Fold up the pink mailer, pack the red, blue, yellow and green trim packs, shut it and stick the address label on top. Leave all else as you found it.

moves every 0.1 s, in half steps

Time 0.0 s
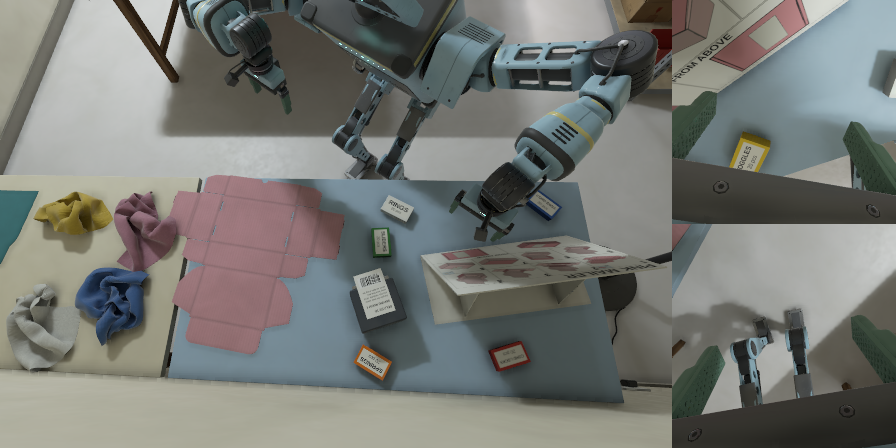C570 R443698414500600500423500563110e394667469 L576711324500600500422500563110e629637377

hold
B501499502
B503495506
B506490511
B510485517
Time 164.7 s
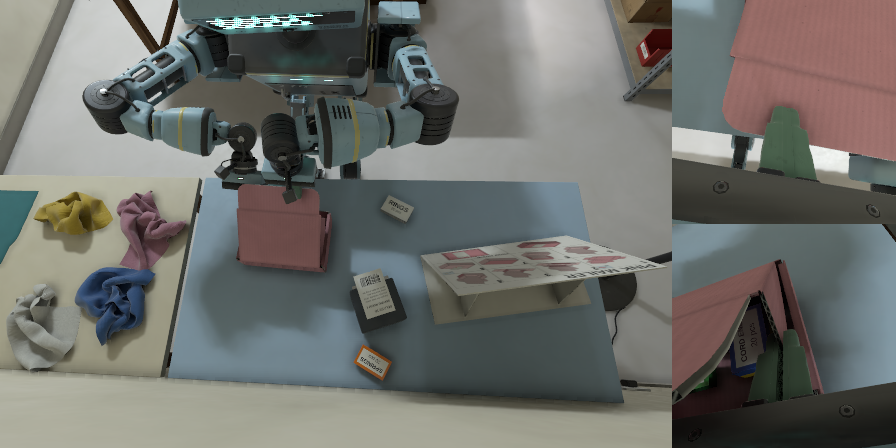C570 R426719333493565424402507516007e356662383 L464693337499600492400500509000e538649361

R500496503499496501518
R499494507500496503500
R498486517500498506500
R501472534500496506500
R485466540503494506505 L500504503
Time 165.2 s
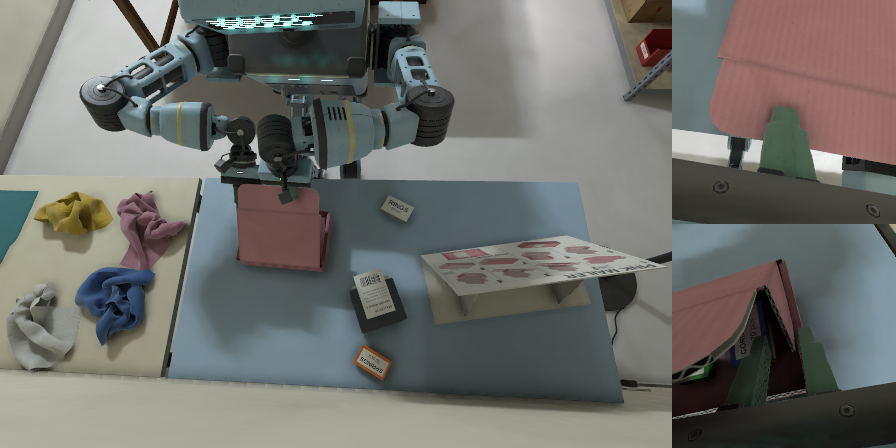C570 R426715337493564424401504512025e355660384 L463693337499600492400499509000e538649361

R443470529507496504500e440478559 L502510510
R416478515511494502506e418490585 L502520518
R417484505514486505500e417504592 L500530524
R435492494516472509508e433512585 L501538525
R458506483516454512500e449518570 L504542528
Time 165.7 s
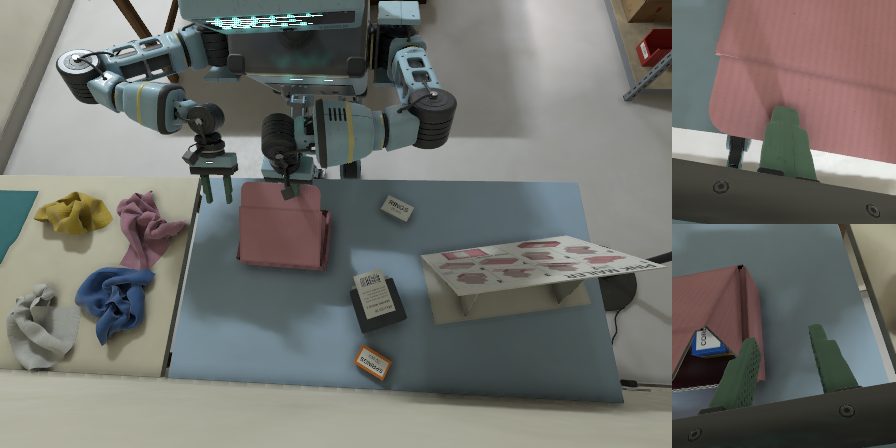C570 R408710340499572431400498499044e337658405 L463699342499600491400500509000e540651361

R476514475518442513509e468512549 L505544527
R486518474518438513500 L504542522
R492516473515438514508 L504542520
R495514476515438514500 L502540515
R496516480516436515500 L500538511
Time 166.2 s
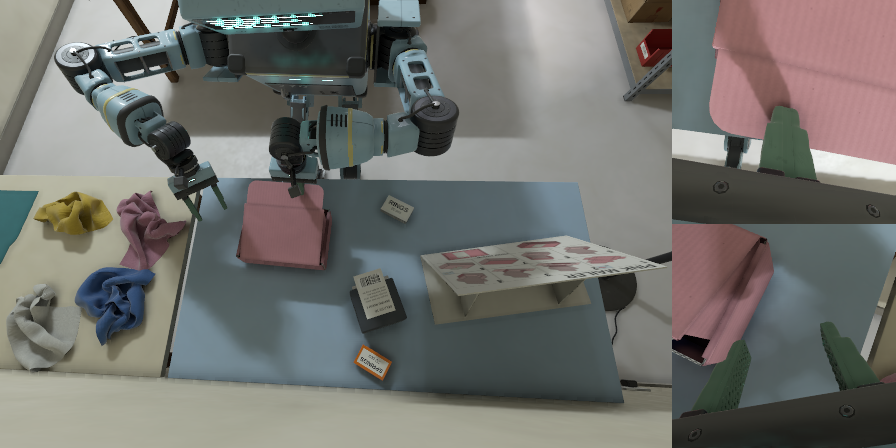C570 R404714334524583450417490444061e332661411 L464711348499600491400500509000e542656359

R499516480516434515509 L500536508
R506518481518432516500e525512452 L502538507
R518522484519428515508 L500536506
R525522485520426516500 L500520503
R533520487516432515500
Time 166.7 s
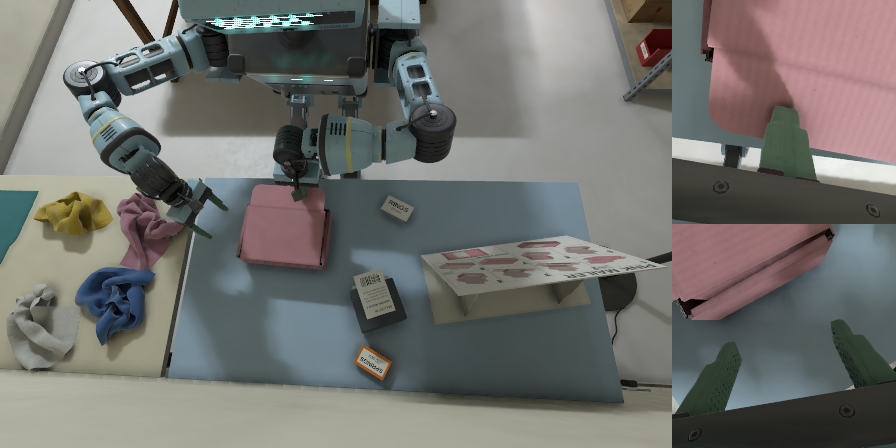C570 R407719329533593486470496405078e341664397 L464719350499600491400500509000e542660358

R556522489510456510500 L500500500
R566520493504480504500e549496453
R542510496e527494476 Le499492501
R513502498499500501505
hold
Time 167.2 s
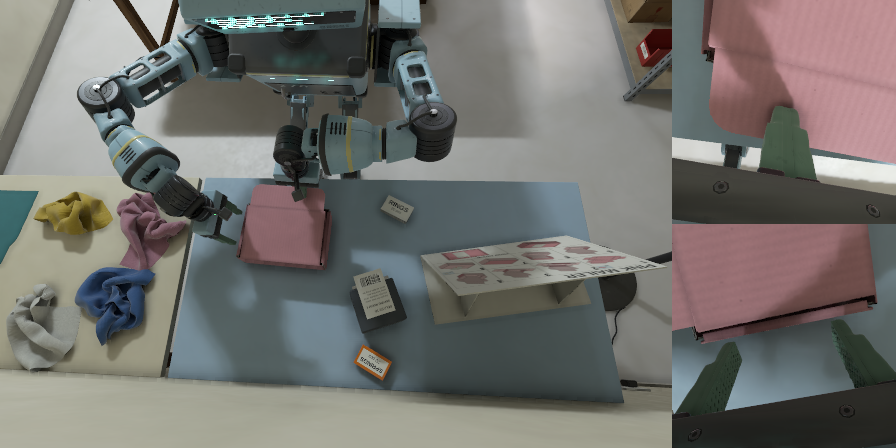C570 R418722327531595497491500400083e351664387 L464719350499600491400500509000e542659358

R497502500500500500497
hold
hold
R510508498
R518518495
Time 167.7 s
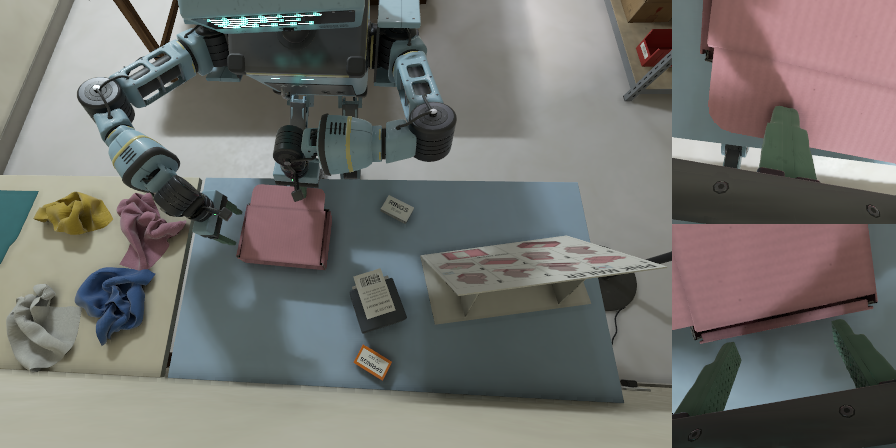C570 R419723327531595497491500400080e351664386 L464719350499600491400500509000e542659358

R513526495
R504528498 L500504503
R499528501 L495520520
R497530500 L491538533
L491548524
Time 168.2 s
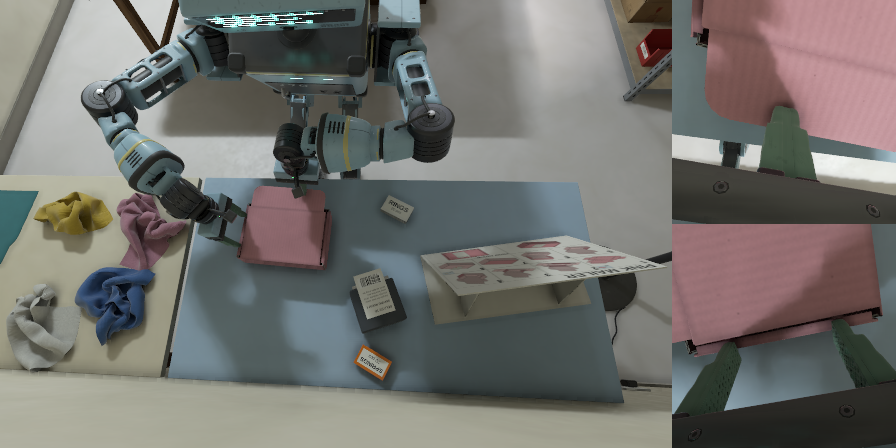C570 R420726326532595497491499400079e352666385 L464723354499600491400500509000e541661358

R497530500 L496548510
L499548501
L500552503
L500552506
L502546504
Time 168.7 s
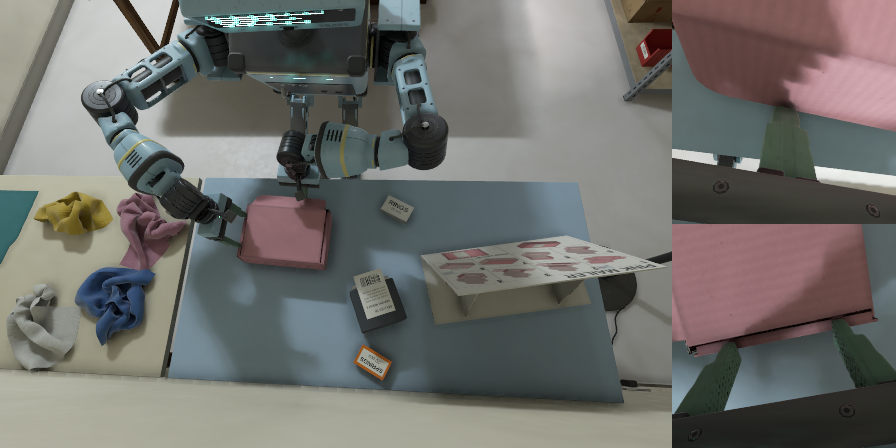C570 R420726326532595497491499400079e352666385 L463735356499600491400499509000e540668357

L500522494501500499500
L498496485e497492500
Re504506496 L496478478e500478503
L496466475e500482503
L496460472e503482503
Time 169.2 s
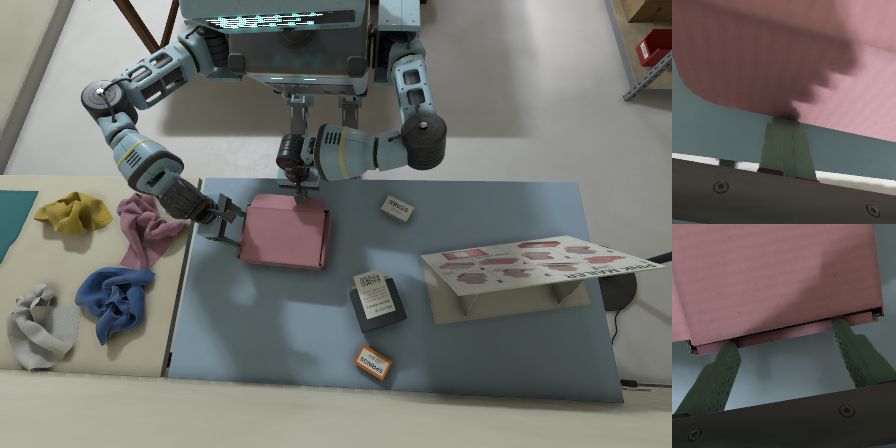C570 R420725326532595496491499400079e352666385 L463734354500600492400500509000e539667357

R500532503 L496464472e500484503
L494462468e502478504
L494466465
L496474466
L496482466
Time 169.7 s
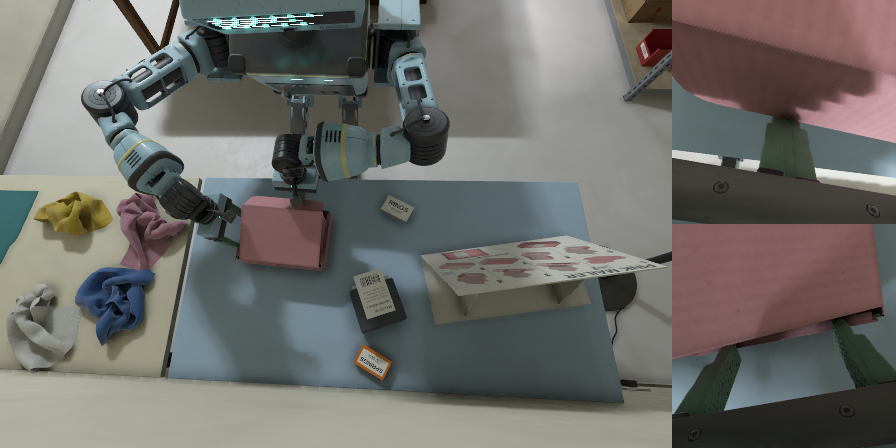C570 R420725326532595496491499400079e352666385 L463725348499600492400500509000e539663357

L496492466
L496498463
L498506473
L499512486
L500516492
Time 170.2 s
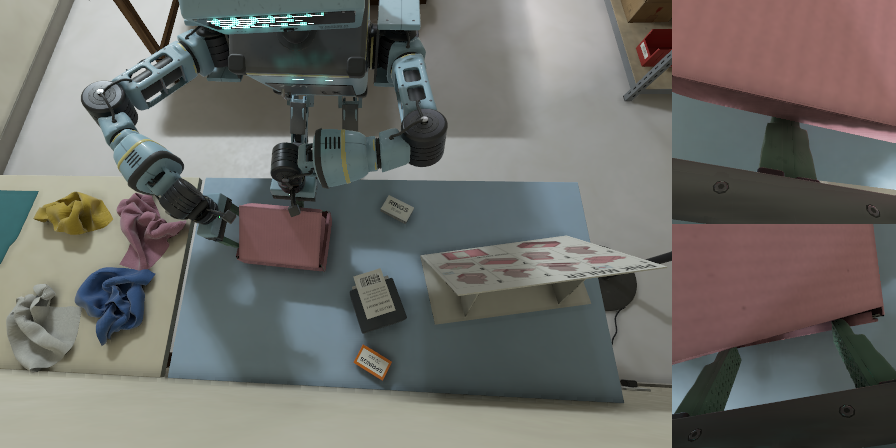C570 R420725326532595496491499400079e352666385 L462725343499600492400500509000e538664357

L500518494
L500516494
hold
hold
R499516504
R499502504502498504490
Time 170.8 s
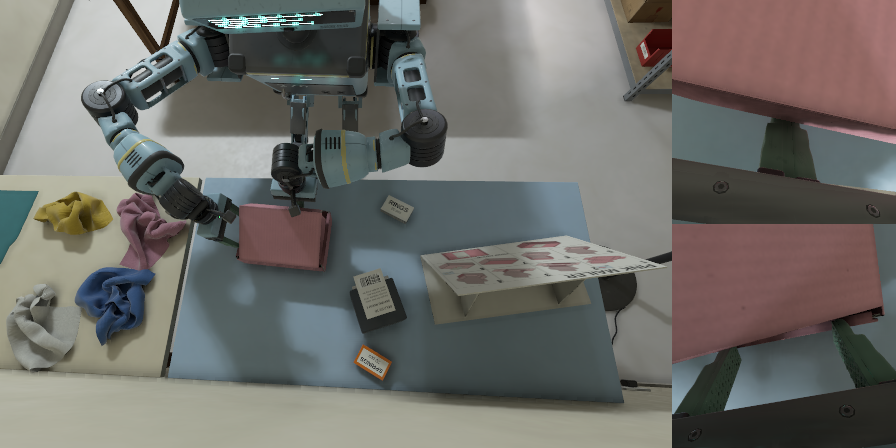C570 R420725326532595496491499400079e352666385 L462726343499600491400500509000e538664357

R496486504
R493472502500500500472e496482507
R487460499500500500500e496474510
R483454498500500500473
R486452498
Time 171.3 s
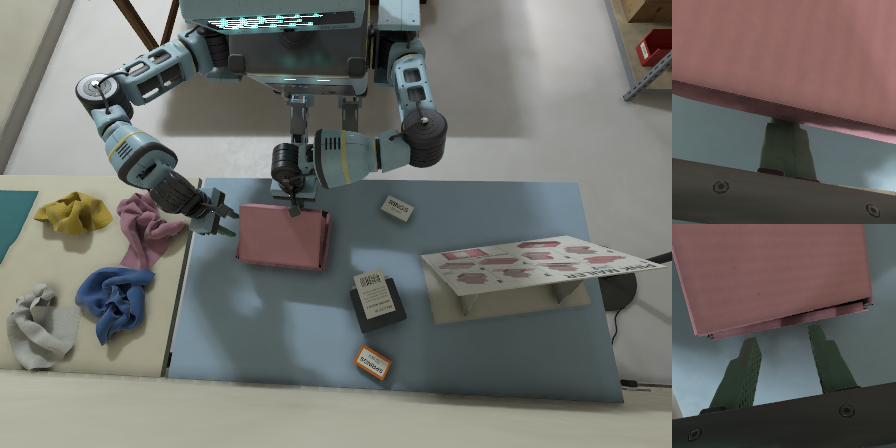C570 R418717327531595497491499400035e351662387 L462726343499600491400500509000e538664357

R494450495500500500474
R517454488
R537460480501500501486
R556484481e543482471
R562508486e539494473
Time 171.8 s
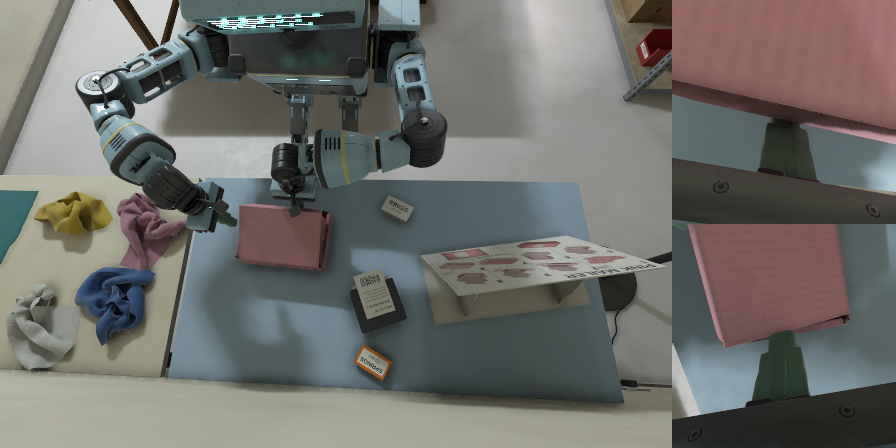C570 R424706324531595497491500400000e357657384 L462726343499600491400500509000e538664357

R539522493e525502482
R513526498
R502524504
R502524507
R503528508
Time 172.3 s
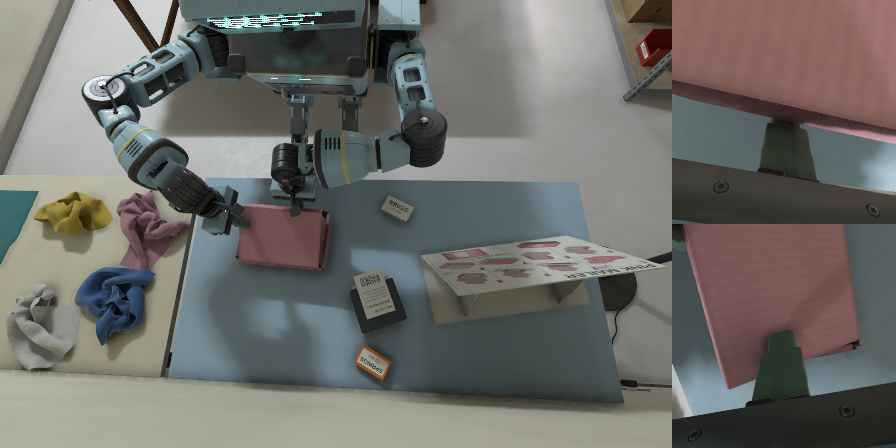C570 R429711324531595496490499400000e359658382 L462726343499600491400500509000e538664357

R503538511 L500516494
R503538508
R503534506
R501524501
R500518500
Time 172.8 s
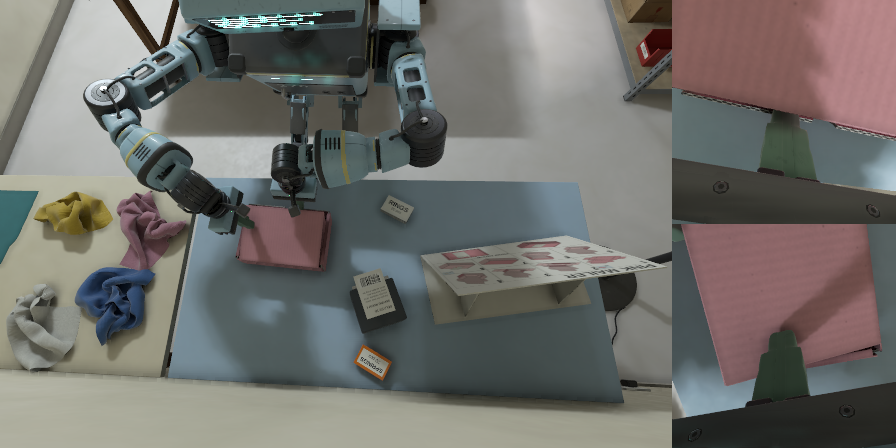C570 R430718327530595497491500400000e358661382 L462726343499600492400500509000e538664357

R500516497 L500506494
R500512497 L500496497
R499512499 L500486511
R499514501 L503474530
R499518501 L506464549e512468508
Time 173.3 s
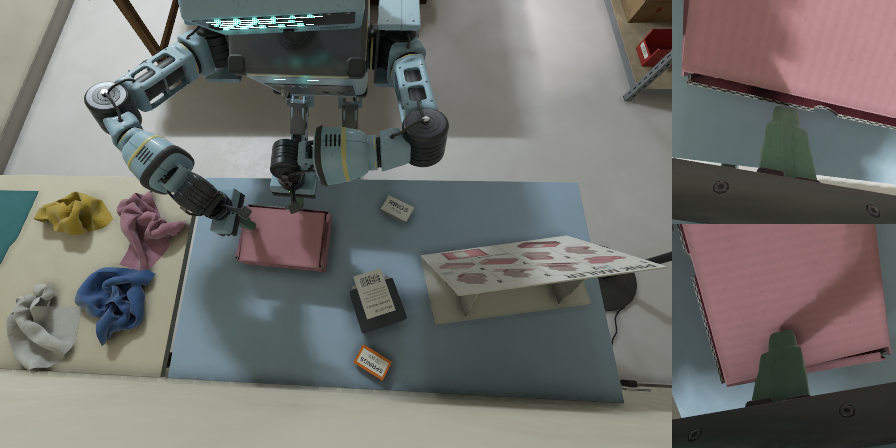C570 R430721327531595497491500400000e358662382 L462723345499600492400500509000e539662357

R499522501 L511456559
R499522499 L527452547
R499522499 L544456527
R499520499e501502499 L534474510
R499516499 L513492504
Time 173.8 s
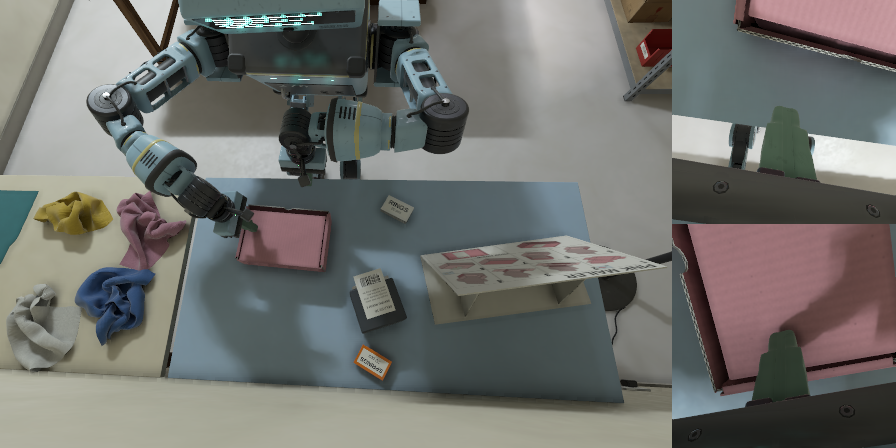C570 R430725327531595497491500400000e357664381 L470712356499600491400500509000e547655360

R499516499
R499518499
hold
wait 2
L498502496
L500502494
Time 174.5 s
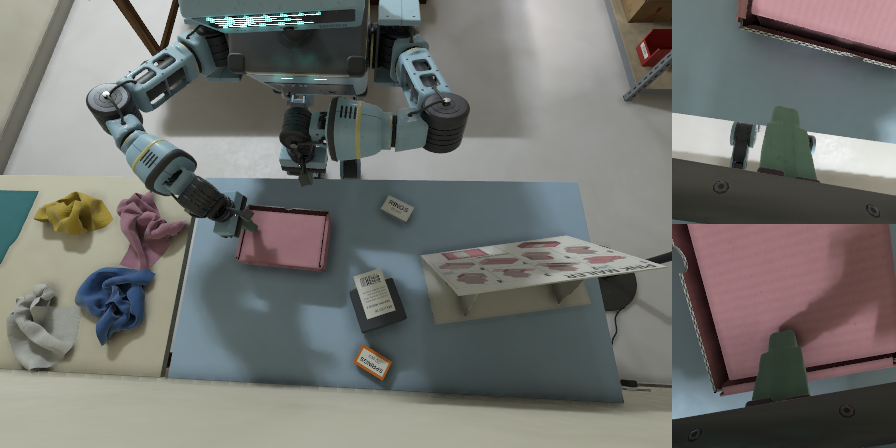C570 R430725327531595497491499400000e358664381 L470712356499600491400500509000e547655360

L500502494
hold
hold
hold
R499502499 L525502461492520488514
R499486499 L552502423485540475500
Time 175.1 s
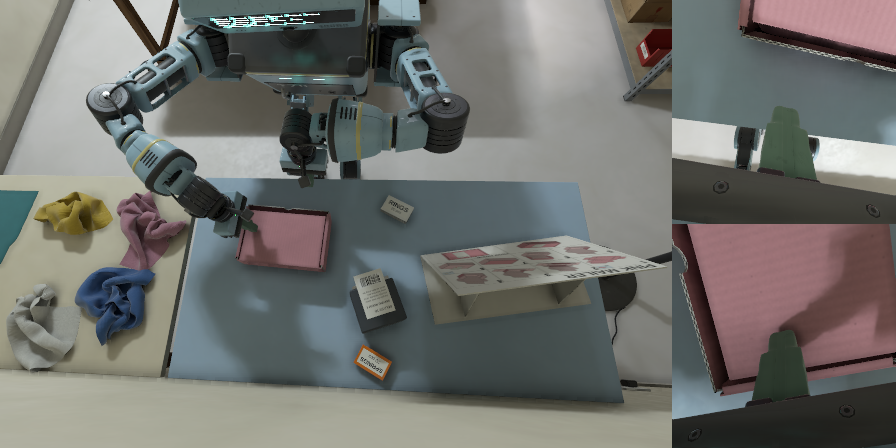C570 R430725327531595497491500400000e358664381 L472712352502599489401504515000e547655361

R501462499 L560502411482546472500
R497446500500500503500 L557500414480548471507e517488508
R483452492501500517500 L559496416480548471500
R467464480503500532500e538456489 L560494414480548471506
R459468473504500539500e550454484 L559498413480546471500
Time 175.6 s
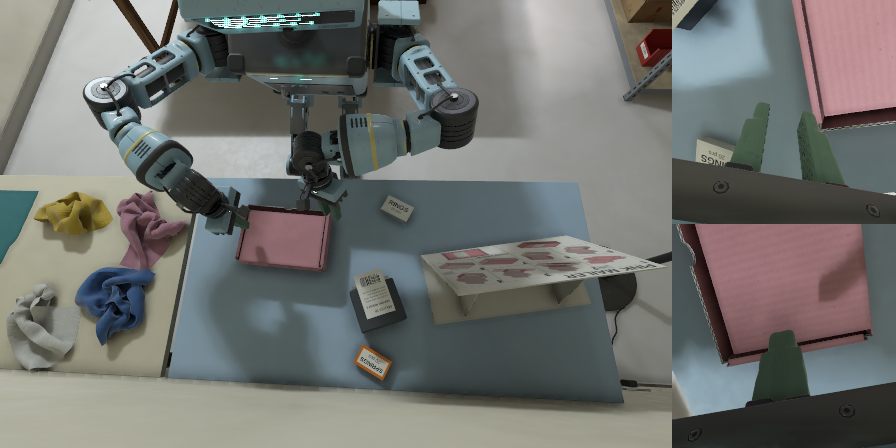C570 R426714325519598498491500400000e362657381 L488712329519593468422534553026e553654362

R461470475504500539500e549464485 L556498413480546471507
R475482485502500524500e535478489 L553496416482548470500
R491494495500500508500 L553494416480548471507
L555496414480548471500
L552496420482544472500e536502514
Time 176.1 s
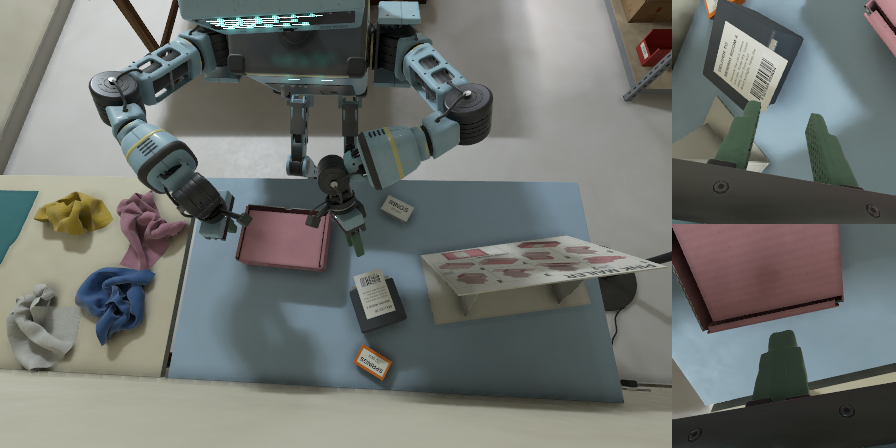C570 R421710321500600500491500400000e369651379 L503711305523579443464561570040e561654365

L532498451488528483500
L511498483
hold
hold
hold
hold
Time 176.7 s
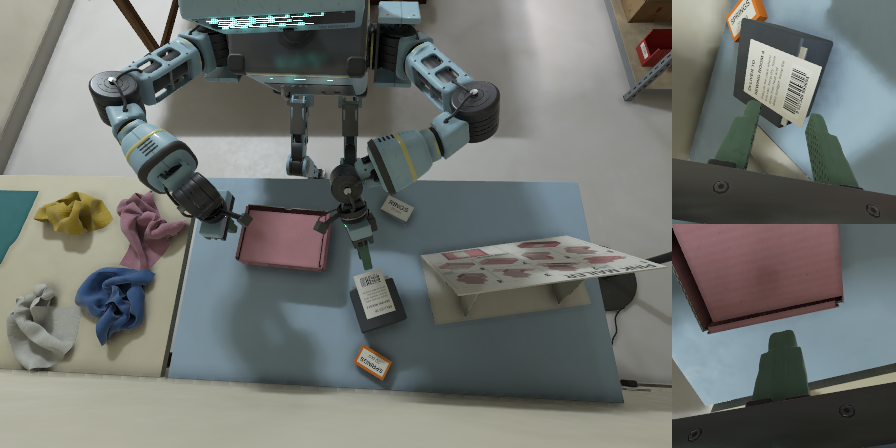C570 R421710321500600500491500400000e369651379 L507710299521574436477567571040e564654367

hold
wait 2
L499526507481500494497
L498552511464500489504
L500560500460500487500
L504550484466500490500
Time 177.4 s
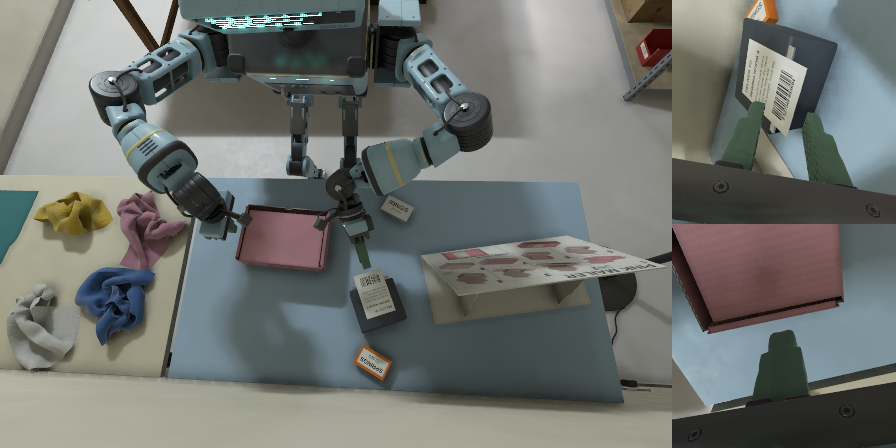C570 R421710321500600500491500400000e369651379 L507720299526555421483583553034e562660364

L506530476480502492500e485520489
L509510470
L509500473
L508500480500500500480
L505498488
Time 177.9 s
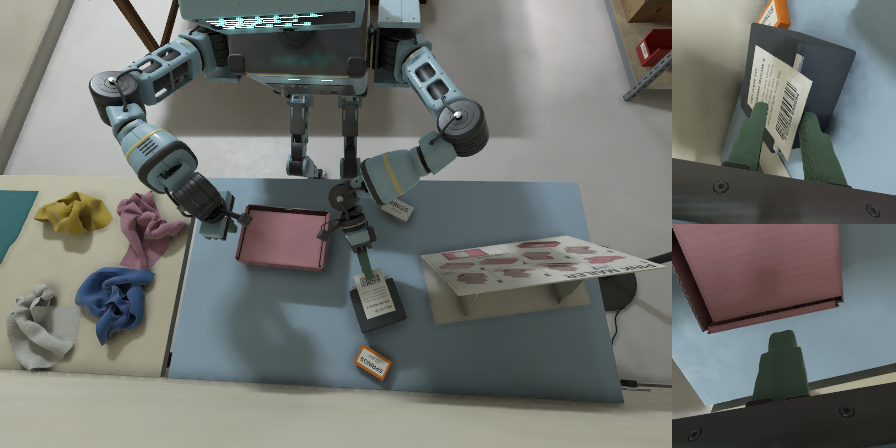C570 R421710321500600500491500400000e369651379 L509723293526550417485587548021e560663363

L501498496500500500471
hold
L500498500
L499502501501500501500
hold
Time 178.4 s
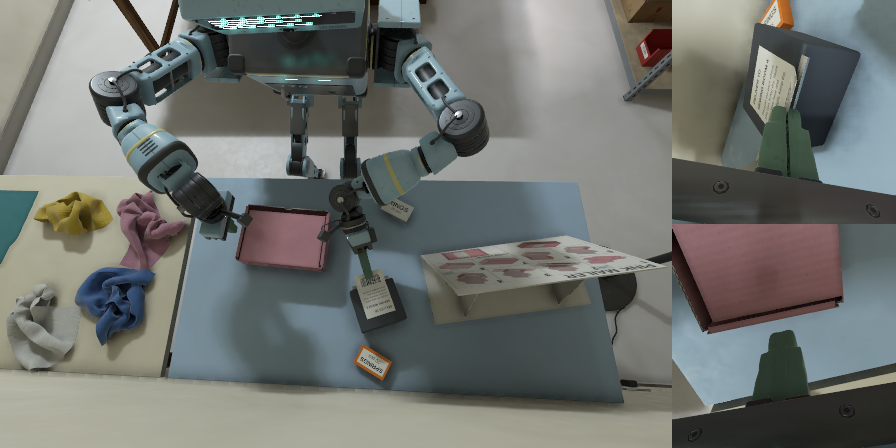C570 R421710321500600500491500400000e369651378 L510722292527550417485587547000e561663363

hold
L499494501
L500486500
L500466497
L503450494
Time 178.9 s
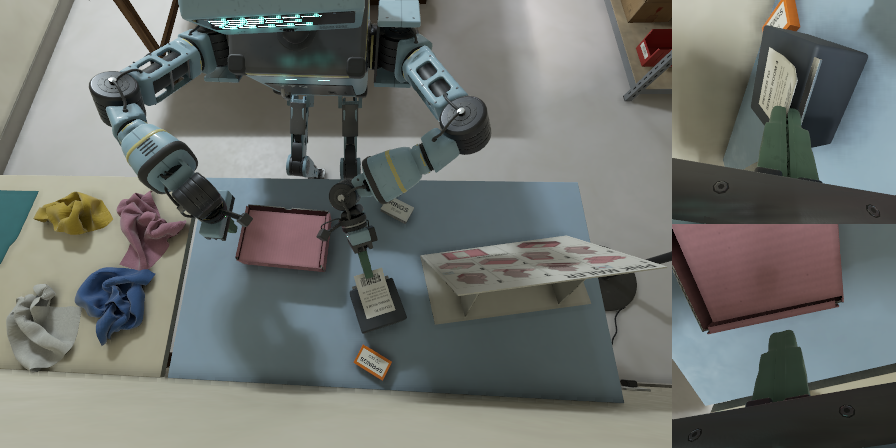C570 R421710321500600500491500400000e369651379 L510717292526550418485586548000e561661363

L505422491e508456515
L500408494e505446518
L464432516500506500500
L426470538500512500500
L407494550500516500500
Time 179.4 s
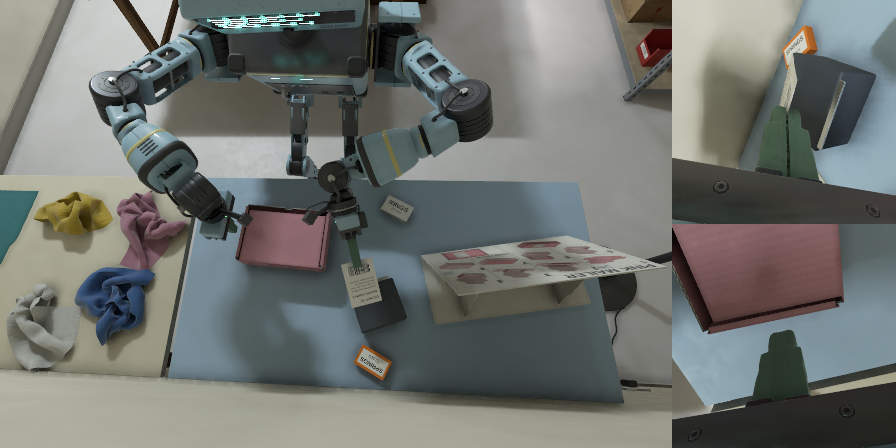C570 R421710321500600500491500400000e369651379 L499701296521550416488587549000e559652365

L403500552500518500500e447488487
L402502556500518500500e440484488
L400498558500518500500
L400498558500518500500
L400502558500518500500
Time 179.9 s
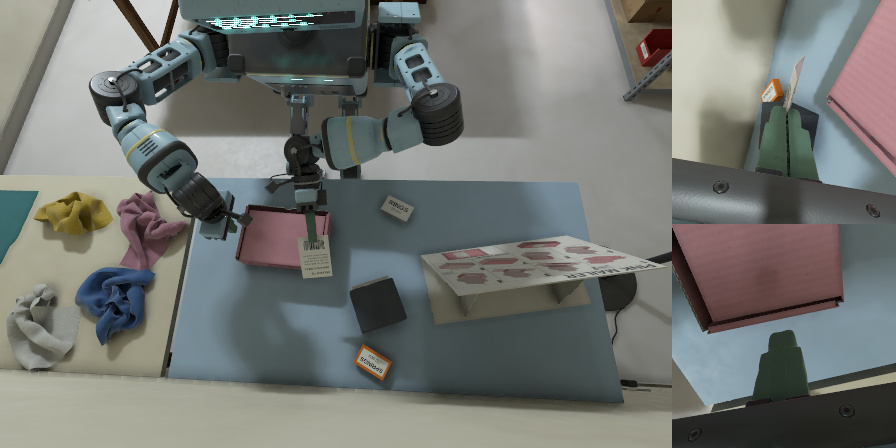C570 R421710321500600500491500400000e369651378 L472701312507550414496587550000e544649362

L403504558500518500500e426494494
L403502558500518500500
L403500558500518500500
L409500552500516500500
L445500530500510500500e455498505
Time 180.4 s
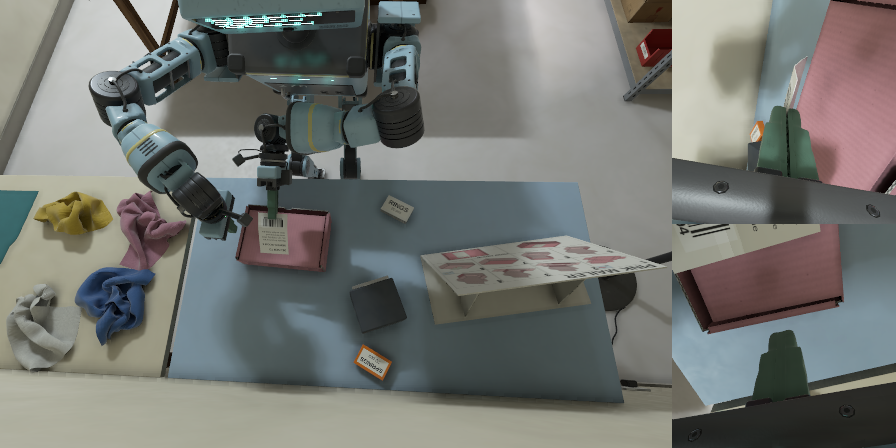C570 R421710321500600500491500400000e369651378 L447702327493550414505587550000e524649361

L482500511
hold
hold
hold
hold
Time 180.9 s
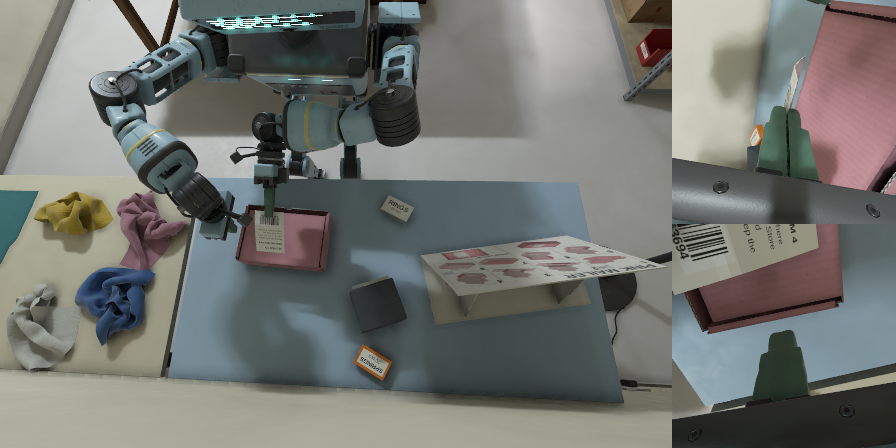C570 R421710321500600500491500400000e369651378 L446702327493550414505587550000e522649361

R518502489 L498520496500502500500
R539506479 L497540494
R549508474 L499546501
R546506474 L500546508
R543508480 L501546517
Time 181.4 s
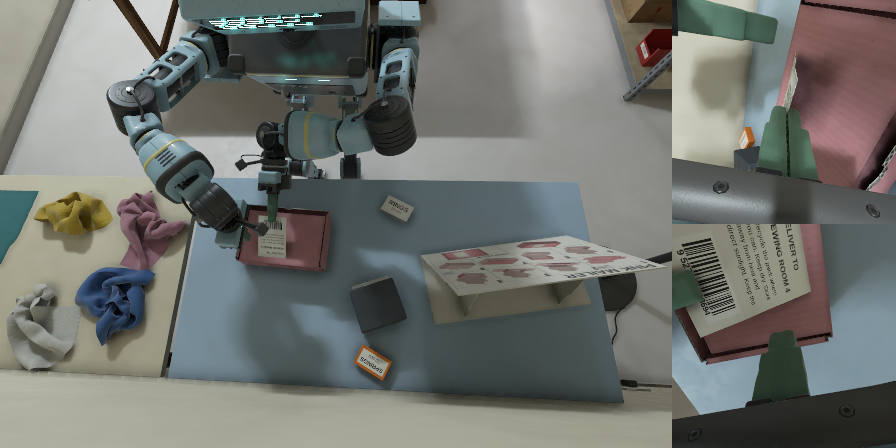C570 R431712316500600500491500400000e378653374 L446712328492550414505587550000e520654360

R543512483 L501544523e484520496
R542518484 L502540518e486516498
R542524490 L502532513e489516498
R541528494 L500524508
R538530494 L500514506
